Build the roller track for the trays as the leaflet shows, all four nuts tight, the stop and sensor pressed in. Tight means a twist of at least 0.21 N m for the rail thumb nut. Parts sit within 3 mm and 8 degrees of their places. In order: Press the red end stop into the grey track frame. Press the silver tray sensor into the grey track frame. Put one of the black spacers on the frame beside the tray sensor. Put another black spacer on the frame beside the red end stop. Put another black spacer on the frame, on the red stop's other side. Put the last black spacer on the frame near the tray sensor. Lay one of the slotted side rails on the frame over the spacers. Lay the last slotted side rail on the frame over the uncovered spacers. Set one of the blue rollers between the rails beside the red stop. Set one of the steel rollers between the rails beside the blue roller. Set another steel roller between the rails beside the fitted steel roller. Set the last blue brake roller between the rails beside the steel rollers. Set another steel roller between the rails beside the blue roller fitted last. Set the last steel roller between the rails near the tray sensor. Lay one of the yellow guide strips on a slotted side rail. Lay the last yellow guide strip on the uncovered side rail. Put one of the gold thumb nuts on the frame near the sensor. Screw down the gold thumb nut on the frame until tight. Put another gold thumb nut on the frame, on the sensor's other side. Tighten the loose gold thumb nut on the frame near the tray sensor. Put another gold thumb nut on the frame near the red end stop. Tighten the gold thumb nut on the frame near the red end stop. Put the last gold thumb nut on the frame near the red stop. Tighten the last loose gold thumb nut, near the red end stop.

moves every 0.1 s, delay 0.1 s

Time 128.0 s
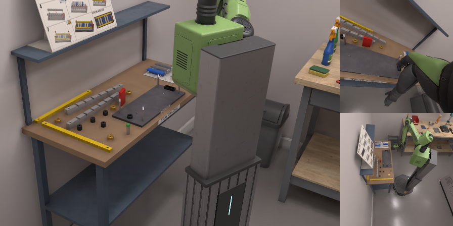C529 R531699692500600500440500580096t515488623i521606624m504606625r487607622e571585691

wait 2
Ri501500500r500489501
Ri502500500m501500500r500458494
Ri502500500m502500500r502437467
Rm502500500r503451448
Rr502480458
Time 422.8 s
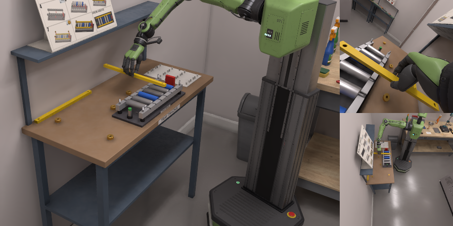C529 R470710719493599488449486415016t515529624i521559626m504560625r487559622e532619773

R510495490502489501500
R514493487503484501500
R515492485503482501500
R516492484503481501500
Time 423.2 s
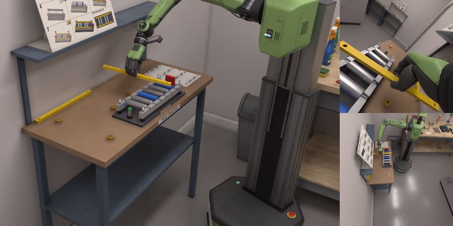C529 R475707713495599490469489406016t515529624i521559626m504560625r487559622e530615769

R516492485503481501500
R516491486503481501500
R516491486503481501500
R517491487502481501500
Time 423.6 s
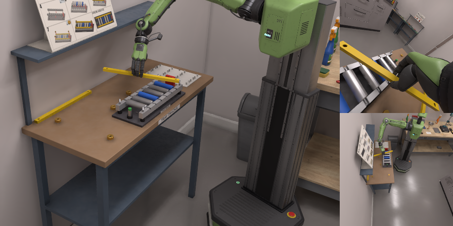C529 R481704707495600493497493400016t515529624i521559626m504560625r487559622e527610763

R517491487502481500500
R517491488502481500500
R517491488502481500500
R517491489501481500500
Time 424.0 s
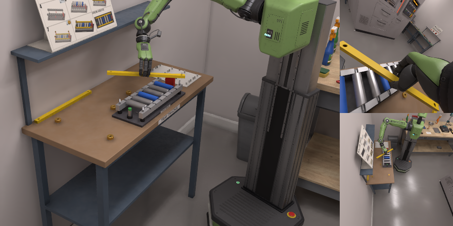C529 R488701701497600495525496403016t515529624i521559626m504560625r487559622e525604755

R517491490501481500500
R517491490501481500500
R517490490501481500500
R517490491501481499500
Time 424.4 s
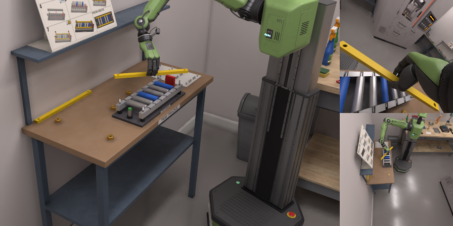C529 R495697696498600496551498414016t515529624i521559626m504560625r487559622e523600748

R517490492501481499500
R517490492501481499500
R517490492500481499500
R517490493500482498500
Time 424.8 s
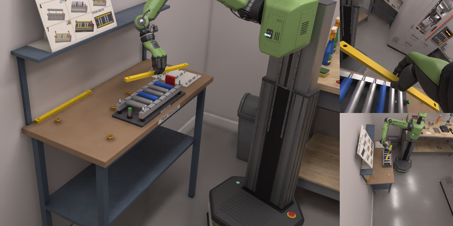C529 R502693693500600496573497432016t515529624i521559626m504560625r487559622e523595739

R516491493500483498500
R513492494500485499500t498509498
R510494496500489499500
R506496498501494499500
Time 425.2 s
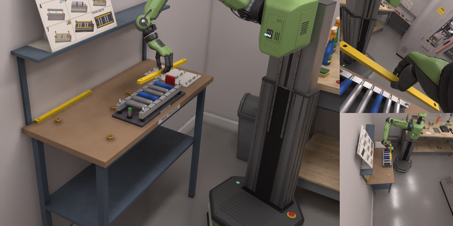C529 R508689690503600496586496450016t515528624i521559626m504560625r487559622e523592731

hold
hold
hold
hold
hold
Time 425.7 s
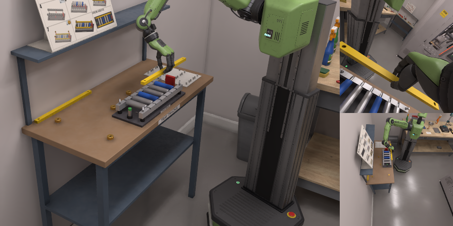C529 R509689690504600497587495451016t515528625i521559626m504560625r487559622e523592730

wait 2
R500502500
R500507500e500508501
R500515500e500516501
R500522500e500522500
R500527500t500510497i499496498e499524499
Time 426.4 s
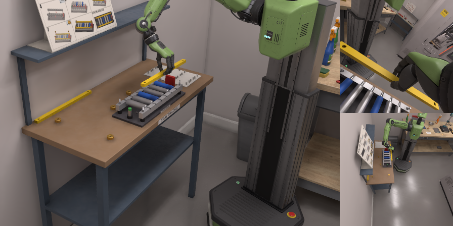C529 R509694690504600497587495451016t515528625i521559626m504560625r487559622e523597730

R500526499e500524499
R500524499e500523500
R500522499e500522500
R500522499e500522501
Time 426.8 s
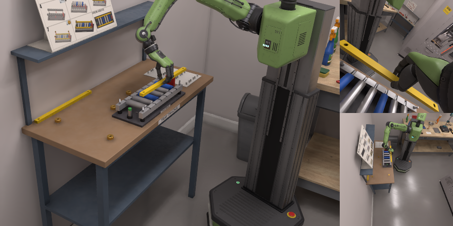C529 R508705690503600497587496451016t515529624i520560626m504560625r487559622e523608730

R500518499e501521501
R500511499e501515502
hold
hold
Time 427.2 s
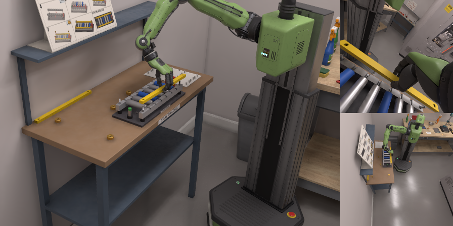C529 R508712690504600497587495451016t515529624i520560626m504560625r487559622e523614730

hold
hold
hold
hold
hold
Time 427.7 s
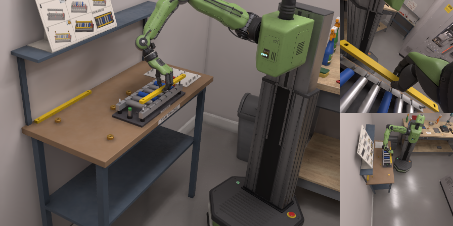C529 R508712690504600497587495451016t515529624i520560626m504560625r487559622e523614730

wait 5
R501500500
hold
hold
hold
R500499500500499500500
R499499501
R498498501500499500500
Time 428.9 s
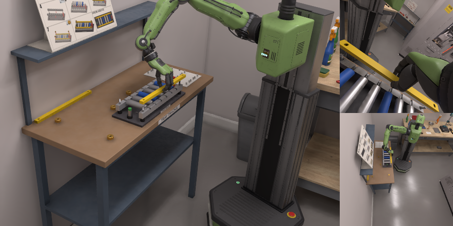C529 R508712690504600497588495452016t515529624i520560626m504560625r487559622e523614730

R497497502499499499500t499509498i500494499r501497499
R497496502499498499500
R498496502500498499500
R498497501
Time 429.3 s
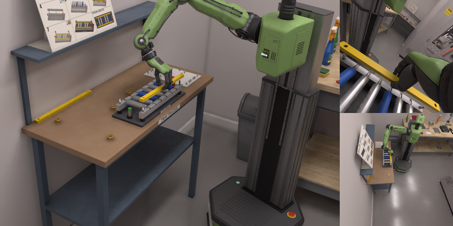C529 R507710691505600496589494454016t515528624i521559626m504560625r488559622e523614730

R499498501500499499500
hold
hold
hold
R500502499e500502500
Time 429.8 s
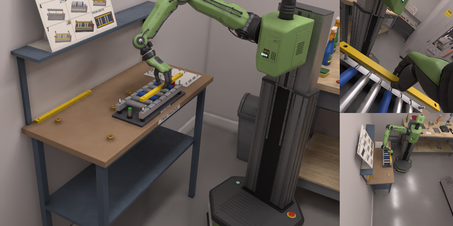C529 R507710691506600496589493455016t515528624i521559626m504560625r488559622e523615730

R500507499e500508500
R500513500e500513500
R500514500e500514500
R500509500e500509500
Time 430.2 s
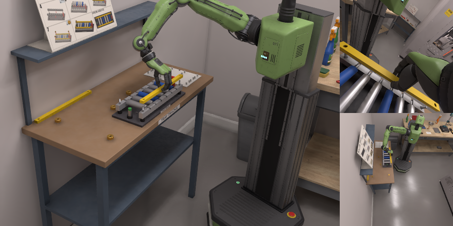C529 R507714691506600496589493455016t515528624i521559626m504560625r488559622e523619730

hold
hold
hold
hold
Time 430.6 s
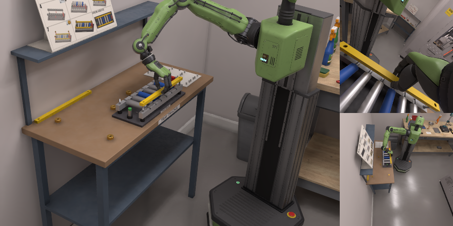C529 R507715691506600496589493455016t515528624i521559626m504560625r488559622e523620730

hold
hold
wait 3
R500500499502501500500
R501501498503501500500
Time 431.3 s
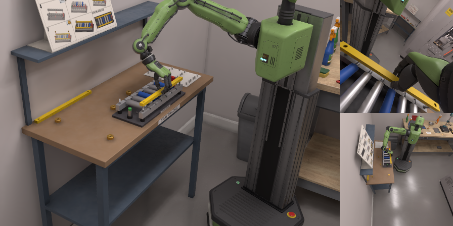C529 R507715691506600497589493454016t515528624i521559626m504560625r488559622e523620730

R501502499502501500500
R501503500
R500505500501500501500
R500506500
